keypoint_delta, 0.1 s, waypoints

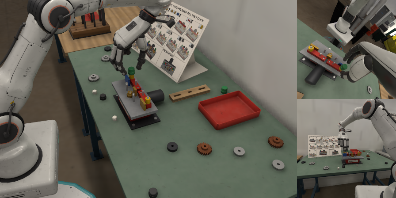R -68 614 943, 0 100 1, -91 0 -42, 44, tips 21 34 177, 33 100 178, 9 99 178, -14 57 94, -30 56 84. Base. Camera 755, 0 64 77, 100 0 0

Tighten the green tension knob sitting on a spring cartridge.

R499500501490500521512499475t500500500i500500500m500500500r500500500l500500500 B500501500
